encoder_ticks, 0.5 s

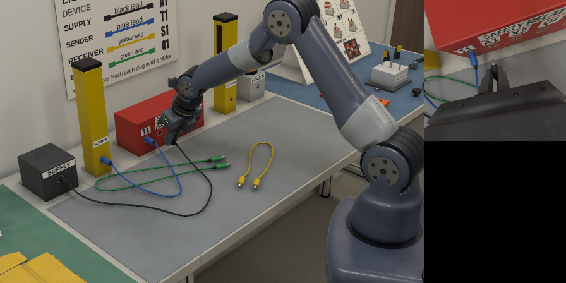R joints 21 50 74 -7 30 13, 634 -241 852, 39 -22 -89, -49 -87 0, 14. Torso joints 455. Base. Camera 147 1142 1660, 23 -84 -49, -97 -25 -1
2292,2620,2889,1964,2384,2200,14,455,0,0,2048

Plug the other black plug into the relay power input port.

2300,2627,2869,1973,2397,2184,0,455,0,0,2048
